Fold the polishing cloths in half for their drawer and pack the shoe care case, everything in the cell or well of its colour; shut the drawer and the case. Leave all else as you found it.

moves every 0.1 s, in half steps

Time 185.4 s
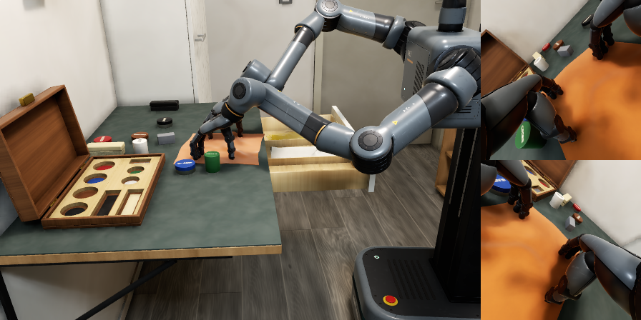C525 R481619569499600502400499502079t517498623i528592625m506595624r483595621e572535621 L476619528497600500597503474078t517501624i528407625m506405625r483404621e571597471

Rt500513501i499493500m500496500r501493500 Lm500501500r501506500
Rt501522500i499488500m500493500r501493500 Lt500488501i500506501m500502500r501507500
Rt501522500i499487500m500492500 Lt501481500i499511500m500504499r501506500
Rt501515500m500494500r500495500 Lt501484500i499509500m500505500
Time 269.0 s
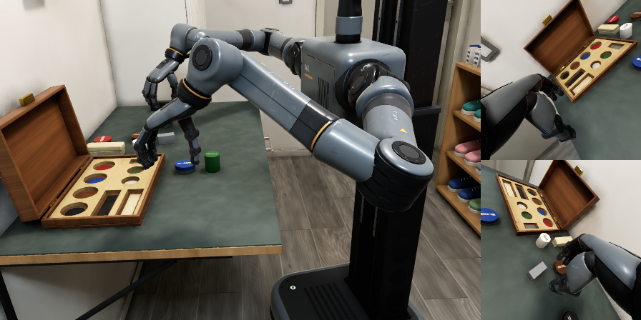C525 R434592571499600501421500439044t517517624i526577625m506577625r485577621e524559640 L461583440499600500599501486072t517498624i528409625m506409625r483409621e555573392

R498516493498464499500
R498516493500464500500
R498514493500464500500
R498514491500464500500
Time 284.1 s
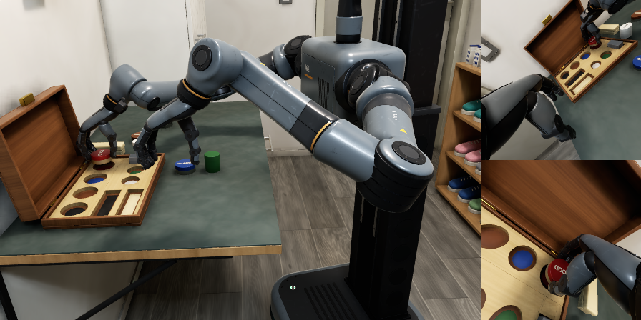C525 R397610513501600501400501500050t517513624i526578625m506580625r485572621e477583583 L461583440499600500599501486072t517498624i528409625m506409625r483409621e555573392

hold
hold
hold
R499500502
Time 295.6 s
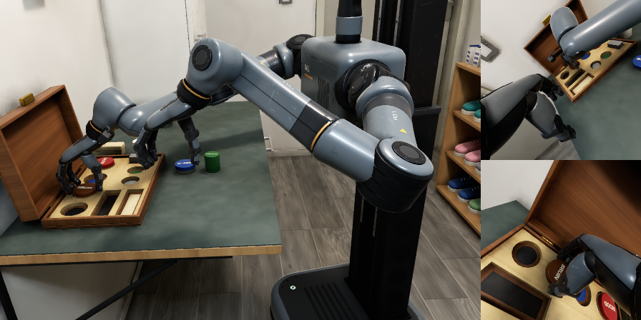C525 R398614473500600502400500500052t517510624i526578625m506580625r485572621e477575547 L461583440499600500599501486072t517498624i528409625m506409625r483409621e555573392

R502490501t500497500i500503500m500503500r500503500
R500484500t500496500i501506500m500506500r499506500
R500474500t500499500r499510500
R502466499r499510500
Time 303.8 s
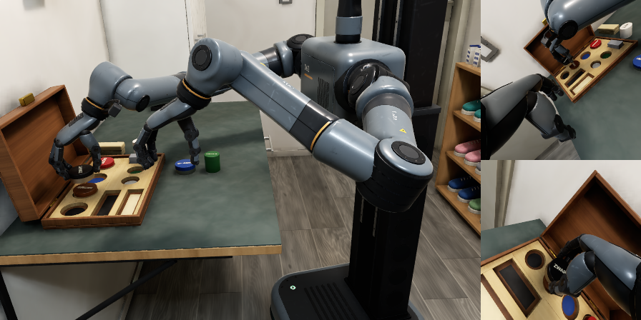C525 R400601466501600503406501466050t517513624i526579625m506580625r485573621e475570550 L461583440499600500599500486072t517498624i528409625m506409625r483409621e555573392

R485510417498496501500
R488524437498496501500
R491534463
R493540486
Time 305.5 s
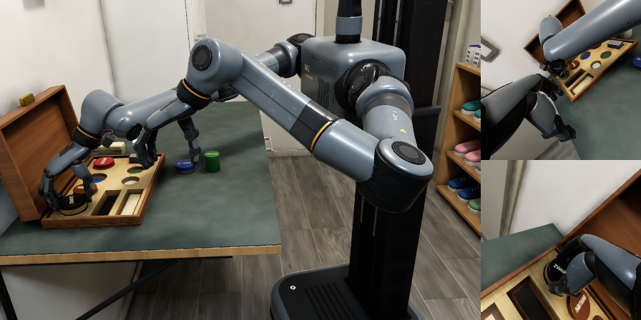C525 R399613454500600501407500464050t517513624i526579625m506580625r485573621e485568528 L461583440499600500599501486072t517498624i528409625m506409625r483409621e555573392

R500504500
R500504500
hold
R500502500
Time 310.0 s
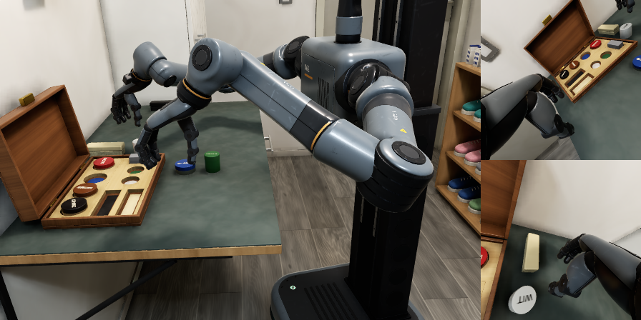C525 R409599556501600501418500557054t517512624i527582625m506582625r484582621e486582607 L461583440499600500599501486059t517491624i527416625m506415624r484415621e555573392

R505500607500532500500 L503502513
R506502609501532498500 L507506529500502500500
R508502610501532498500 L509510550
R508500612502534501500e531488539 L511514569500502500500
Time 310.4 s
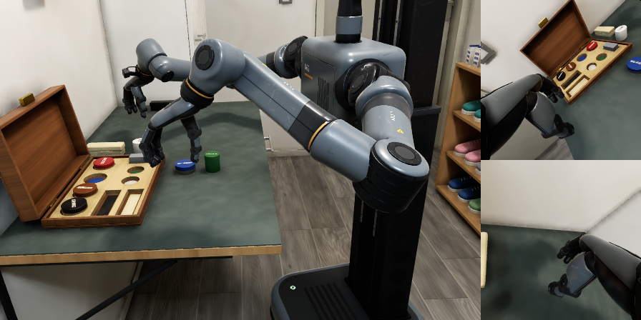C525 R410600580501600500434501575054t517512624i527582625m506582625r484582621e493582617 L463584447499600500599501485059t517491624i527416625m506415624r484415621e553574393

R506498611502534501500e530484537 L513518582500504500500
R504496609500532500500 L518518590500504500500
R507498607500532500500 L518520594500506500500
R511500608502532499500 L519520592
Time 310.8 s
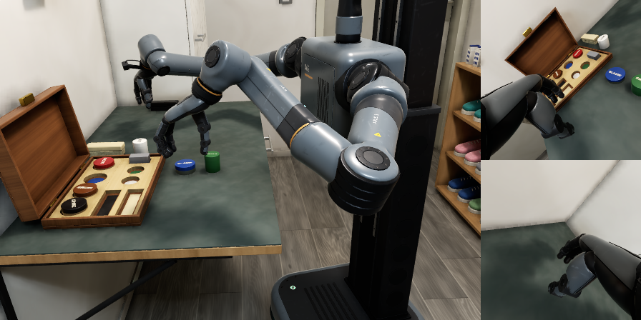C525 R411599602501600500453500588054t517512624i527582625m506582625r484582621e500579624 L466588464499600500598501483059t517491624i527416625m506415624r484415621e543577396

R511500608502532499500 L521520592500504500500
R509498608500534500500e516486517 L522520595502506501500
R507498607500534500500e511482513 L522520595
R507498607502532501500e508482510 L521520591500504500500
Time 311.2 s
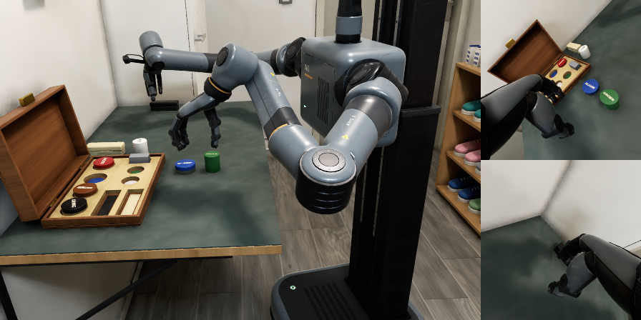C525 R413599629502600499480501598054t517512624i527582625m506582625r484582621e503576628 L471593487499600500598501479059t517491624i527416625m506415624r484415621e529580404

R507498605502530501500 L520520588500504500500
R507504597500528500500 L518522581500504500500
R508518581502524501500 L514534566500504500500
R504532561502520501500 L510544548
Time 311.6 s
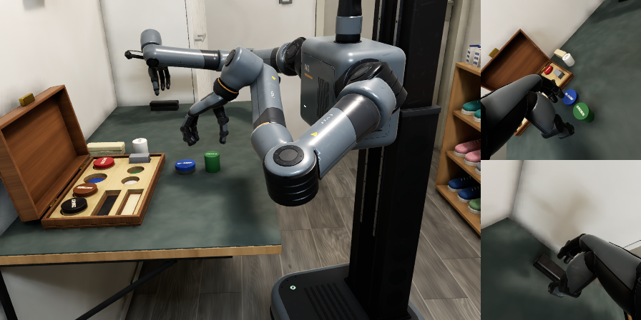C525 R415601651501600499501501600054t517512624i527582625m506582625r484582621e503574628 L474599505499600499597501476059t517491624i527416625m506415624r484415621e518583415

R503544534502512501500 L506548524502502501500
R503550513 L502548509
R502546501 L499540502
R500534500 L500532500
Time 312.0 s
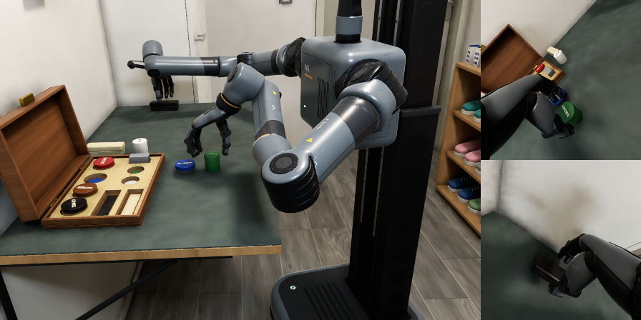C525 R415611655501600500506500600054t517512624i527582625m506582625r484582621e504578628 L475609509499600500597501475059t517491624i527416625m506415624r484415621e519587417

R500524500 L500524500
R501516498 L500516500
R501508498
L501502498
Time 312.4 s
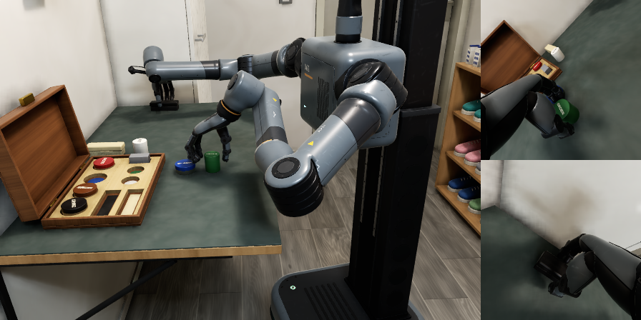C525 R415615655501600500506500600054t517512624i527582625m506582625r484582621e505579628 L475612509499600500597501475059t517491624i527416625m506415624r484415621e520589416

hold
hold
Lt500497500i500502500m500503500r500503500
Lt500492500i499507500m500508500r501508500
Lt500488500i499511500m500512500r501512500
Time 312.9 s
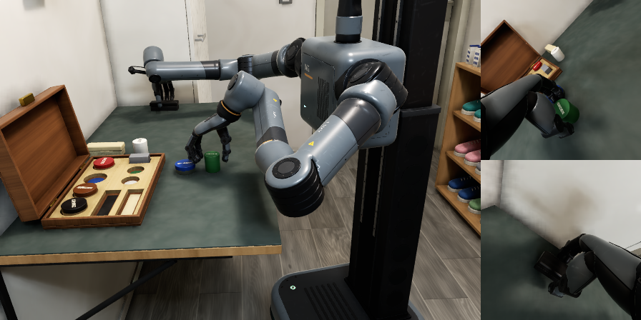C525 R415615655501600500506500600054t517512624i527582625m506582625r484582621e505579628 L475612508499600500597501475054t517488624i527418625m506418625r484418621e520589416

Lt500498500i500504500m500504500r501506500
Lt500493499i500503499m500502499r500505500
Lt500500499i500503500m500502500
Lt500497500i500505500m500505500r500503500
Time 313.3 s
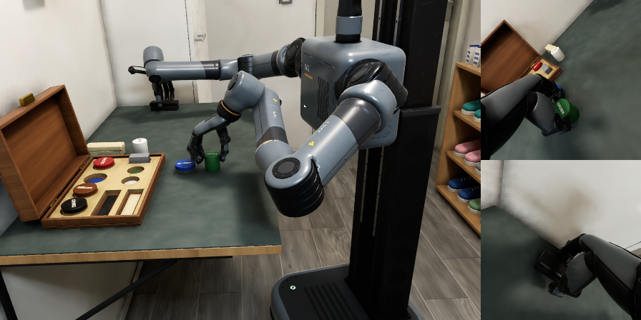C525 R415615655501600500506500600054t517512624i527582625m506582625r484582621e505579628 L475612508499600500597501475040t517481623i526425625m506424624r485426621e520589416

Lt500502500
Lt501490499i500504499m500500499r500503500
Lt501481496i499508498m500501499
L500498500t502478496i499509498m500502499
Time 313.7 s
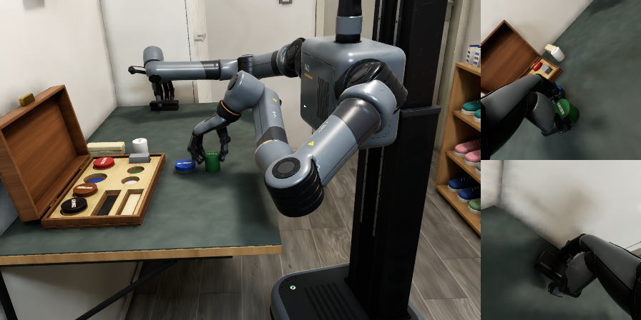C525 R415615655501600500506500600054t517512624i527582625m506582625r484582621e505579628 L475612508499600500597501475036t517479623i526426625m506427624r485429621e520589416

L500490500i499513498m500506499
L500480500t502483497r500502500
L499466502t502485497
L494456500t502488497i499510498m500505499r500502500
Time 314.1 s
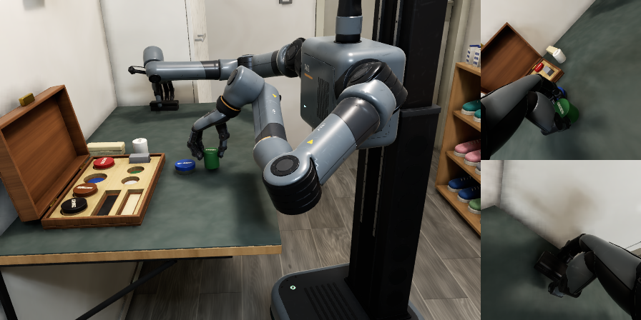C525 R415615655501600500506500600054t517512624i527582625m506582625r484582621e505579628 L475608509499600500597501475035t516478623i526426625m506427624r485431621e519587417

L473454499t502489498i499508498m500503499
L451460499t502492499i499506499m500502500
L431476496t502493499
L417490492e483480510
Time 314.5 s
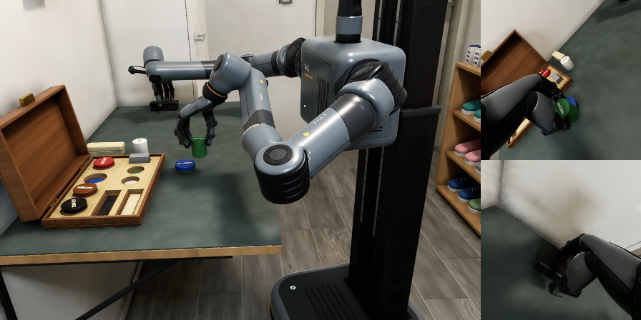C525 R415615655501600500506500600054t517512624i527582625m506582625r484582621e505579628 L464600508499600500597501475036t517479624i526426625m506427625r486432621e514583419

L413496491t501493499e483480510
R500498500 L411498491t501494499i500505499
Re499492502 L411500493m500501499
L410500495
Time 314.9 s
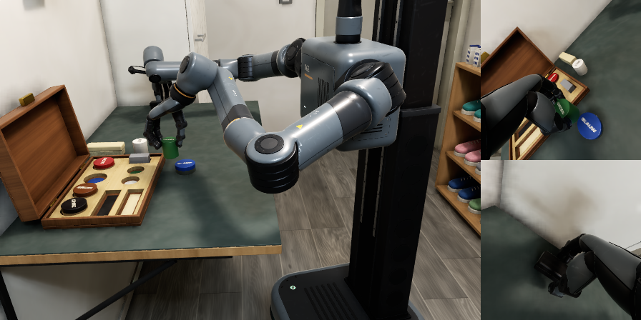C525 R415615655501600500506500600054t517512624i527582625m506582625r484582621e505579628 L447600506500600500597500475036t517479624i526426625m506427625r486432621e510579423

L414500496
L423500494t501492499i499506499m500502500
L433506495t501490499i499507499
L445512496t501490498
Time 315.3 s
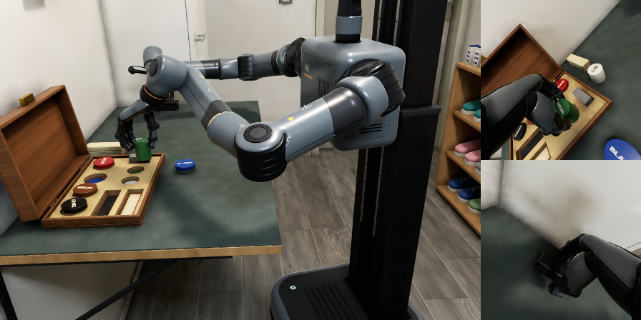C525 R415615655501600500506500600054t517512624i527582625m506582625r484582621e505579628 L428600505500600500597500475036t517479624i526426625m506427624r486432621e505577429

L463520498
L482526499t501492498i499506499
L494524498t501493499
L500516500
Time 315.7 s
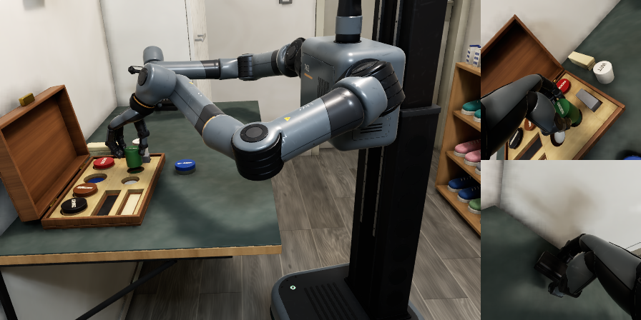C525 R415615655501600500506500600054t517512624i527582625m506582625r484582621e505579628 L422605505499600500597501475036t517479623i526426625m506427625r486432621e505578432

Lt501492499i499507499
hold
L500500500
hold
L501500498
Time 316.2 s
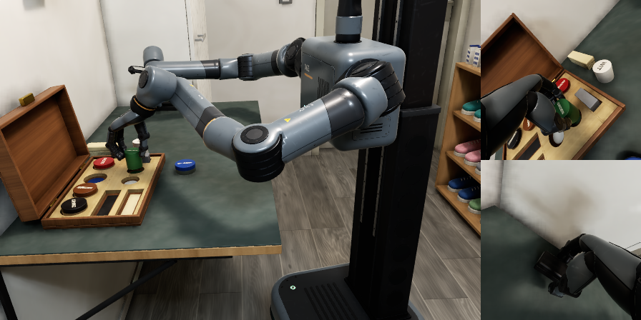C525 R415615655501600500506500600054t517512624i527582625m506582625r484582621e505579628 L422606505499600500597501475036t517479624i526426625m506427625r486432621e505579432

L501504496
L502508494t501493499i500506499
L502512494
L501510496
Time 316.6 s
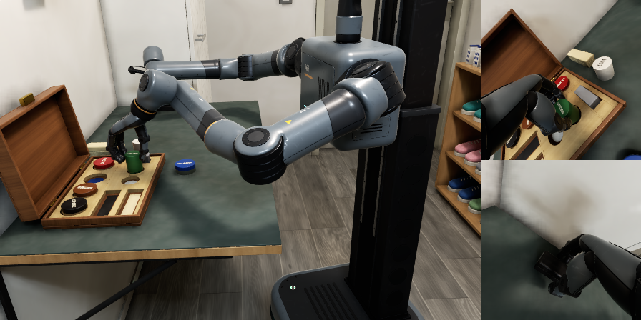C525 R415615655501600500506500600054t517512624i527582625m506582625r484582621e505579628 L422608504499600500597501475036t517479624i526426625m506427625r486432621e505580431

L501508498
L500508500
L500506500
L500504500
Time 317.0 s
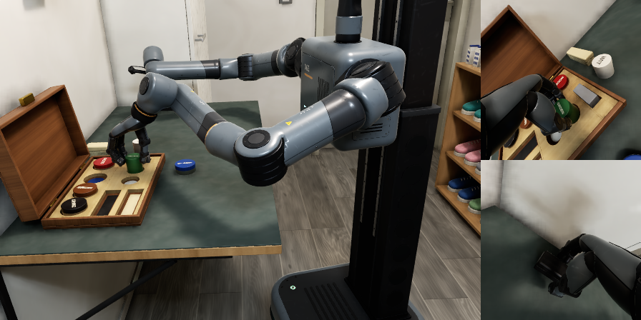C525 R415615655501600500506500600054t517512624i527582625m506582625r484582621e505579628 L422610504499600500597501475036t517479624i526426625m506427625r486432621e506580431

L500502500
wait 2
Lt501497500i500503500m500501500
Lt500499500i500501500m500501500
Lt500501500i500499500m500499500r500499500
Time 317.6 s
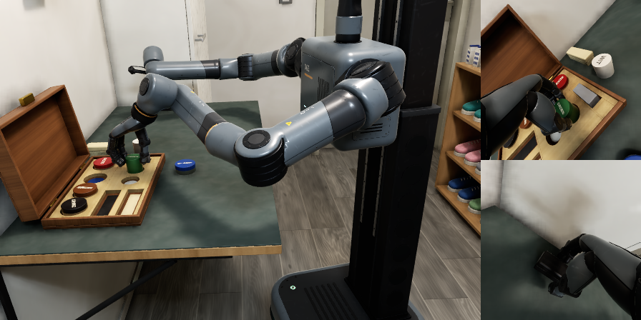C525 R415615655501600500506500600054t517512624i527582625m506582625r484582621e505579628 L422610504499600500597501475037t517480624i526426625m506427625r486432621e506581431

Lt500501500i500498500m500498500r500498500
Lt500502500i500497500m500497500r500497500
Lt500503500i500497500m500497500r500496500
Lt500506500i500495500m500494500r499490500
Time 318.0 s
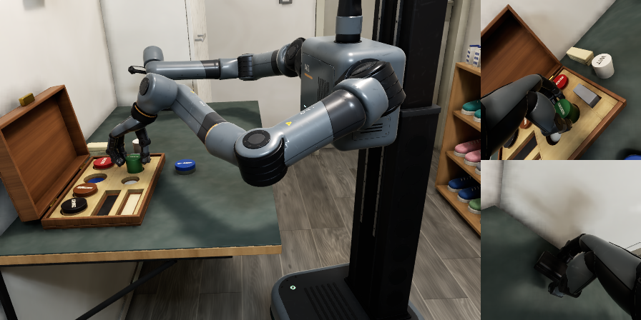C525 R415615655501600500506500600054t517512624i527582625m506582625r484582621e505579628 L422610504499600500597501475042t517482624i526423625m506425625r485429621e506581431

Lt500505500i500497500r499490500
Lt500503500m500497500r499493500
hold
hold
hold
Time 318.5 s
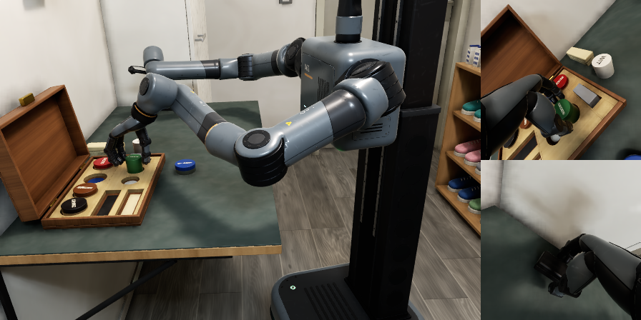C525 R415615655501600500506500600054t517512624i527582625m506582625r484582621e505579628 L422610504499600500597501475050t517486624i527420625m506420625r484420621e506581431

L500496500
L500490500
L500482500
L501474498
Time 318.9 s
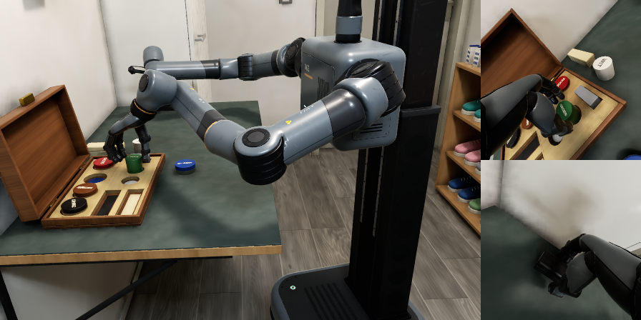C525 R415615655501600500506500600054t517512624i527582625m506582625r484582621e505579628 L422607504499600500597501475050t517486624i527420625m506420625r484420621e505580431

L501470498
L501470498
L500474500
L502482501e497484497
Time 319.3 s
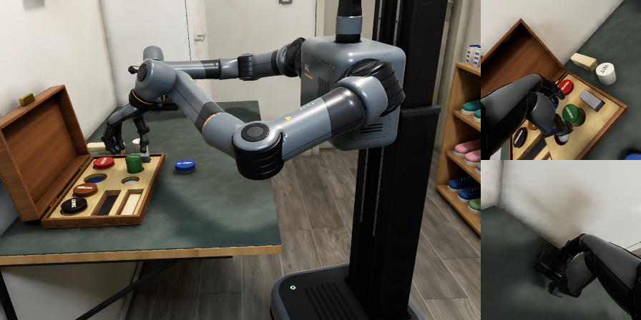C525 R415615655501600500506500600054t517512624i527582625m506582625r484582621e505579628 L422601504499600500597501475050t517486624i527420625m506420625r484420621e505577431

L502490501
hold
hold
hold
L512498501500498500500t500505500i500495500m500495500r500495500
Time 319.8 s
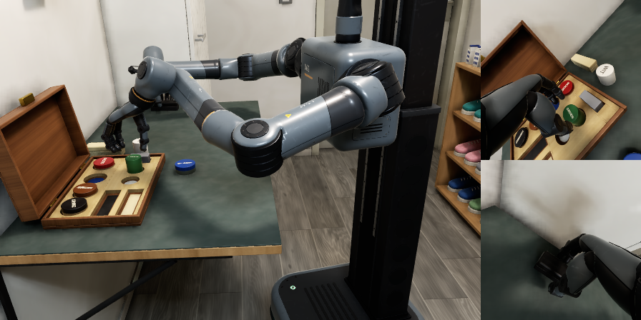C525 R415615655501600500506500600054t517512624i527582625m506582625r484582621e505579628 L422600504499600500597501475050t517486624i527420625m506420625r484420621e504575431

L528500505500496500500t500510500i501491500m500490500r499490500
L544498506500494500500t500509500m500491500r499491500
L560498508500492500500
L572498511500488500500
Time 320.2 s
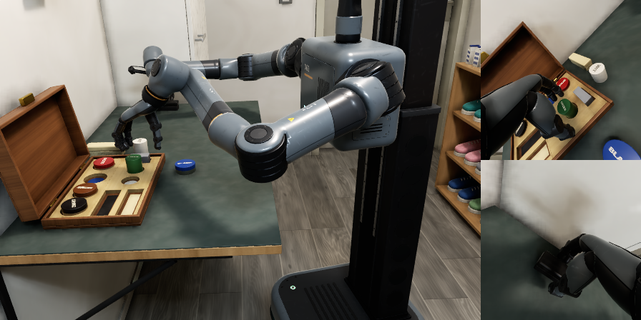C525 R415615655501600500506500600054t517512624i527582625m506582625r484582621e505579628 L432600505498600500598502480068t517495624i527412625m506411625r484411621e507578428

L580500511501488498500
L582500511501488498500
L580506511498488499500
L568526510498490499500
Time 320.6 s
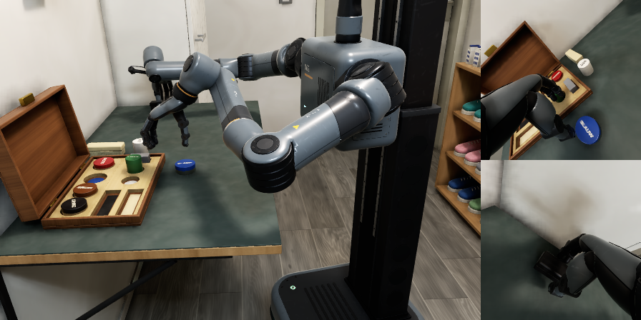C525 R415615655501600500506500600054t517512624i527582625m506582625r484582621e505579628 L449600508498600500599502489069t516496624i527411625m506410625r484410621e510581425

L550544507501494498500e512518495
L528554505501496498500
L510554501
L502546501
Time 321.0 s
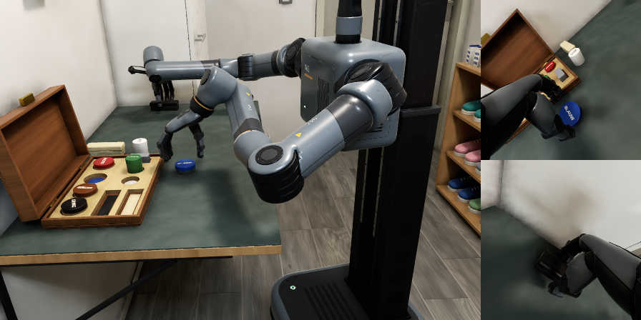C525 R415615655501600500506500600054t517512624i527582625m506582625r484582621e505579628 L456611509499600500600501493069t516496624i527411625m506410625r484410621e513586423

L500534500
L500524500
L500516500
L502508501
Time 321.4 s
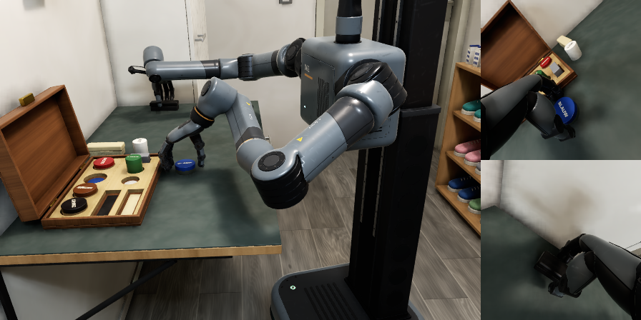C525 R415615655501600500506500600054t517512624i527582625m506582625r484582621e505579628 L456617509499600500600501493069t516496624i527411625m506410625r484410621e514589423

hold
hold
hold
Lt500495500i500504500m500506500r500505500
Lt500490500i499509500m500511500r501511500
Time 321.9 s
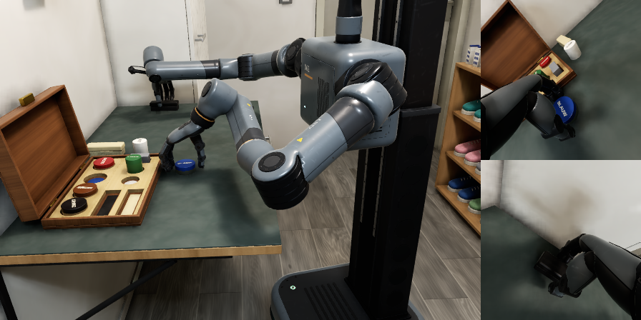C525 R415615655501600500506500600054t517512624i527582625m506582625r484582621e505579628 L456617509499600500600501493064t517494624i527413625m506413625r484413621e514589423

Lt500493500i500505500m500506500r501506500
Lt501493500r500505500
L500500500t501484498i499508499m500504499r500503500
Lt502475495i499514498m500508498
